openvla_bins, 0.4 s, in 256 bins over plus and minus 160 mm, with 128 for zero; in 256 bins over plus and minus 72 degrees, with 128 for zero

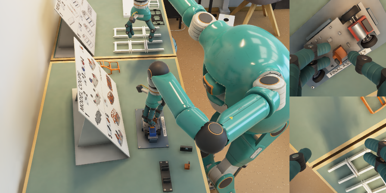R -18 -267 1533, -1 74 67, -90 -30 32, 78, tips 0 -48 145, 12 47 146, -12 47 146. L 35 83 1333, -5 72 70, 60 -54 60, 25, tips 0 23 145, 12 -18 147, -12 -19 146. Base. Camera 1002, 1 -74 -67

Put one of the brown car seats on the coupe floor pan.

128 128 128 128 128 128 158 128 128 128 128 128 128 128 128 128 128 127 127 128 128 128 33 128 126 128 128 128 128 128 128 128 128 128 128
